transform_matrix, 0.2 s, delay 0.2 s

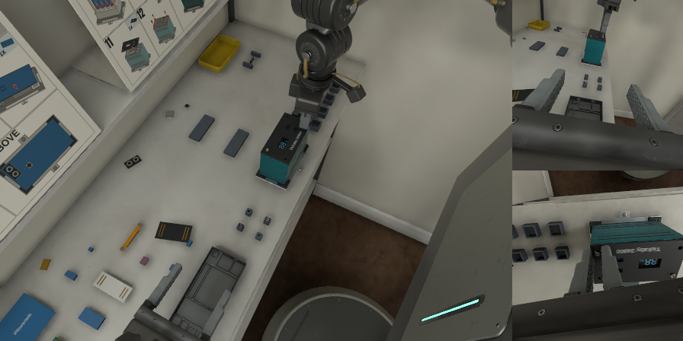R 415 -280 965, 1 0 -100, -28 96 0, 12. L 382 135 983, 12 -98 -14, -99 -12 0, 84. Base. Camera 239 205 1585, 27 -43 -86, -83 -56 2
right matrix: -0.960 -0.279 0.008 0.415 -0.279 0.960 -0.001 -0.280 -0.007 -0.003 -1.000 0.965; gripper: 0.012
left matrix: 0.020 -0.993 0.116 0.382 -0.135 -0.117 -0.984 0.135 0.991 0.004 -0.136 0.983; gripper: 0.084
base: 0.000 0.000 0.000

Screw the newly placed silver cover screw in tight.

right matrix: -0.875 -0.484 0.008 0.415 -0.484 0.875 0.001 -0.280 -0.007 -0.003 -1.000 0.965
